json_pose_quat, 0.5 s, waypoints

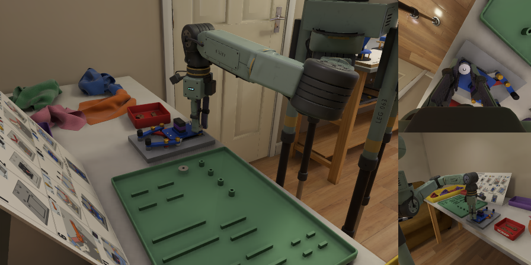R 500 -257 53, 0 -1 -100, 97 25 0, 22. Camera 1118 265 436, -68 -57 -45, -64 76 1
{"arm": {"position": [0.500, -0.257, 0.053], "rotation": [0.001, 0.613, 0.790, -0.003], "gripper": 0.022}}

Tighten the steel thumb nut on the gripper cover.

{"arm": {"position": [0.499, -0.256, 0.052], "rotation": [0.000, 0.941, 0.339, 0.000], "gripper": 0.016}}
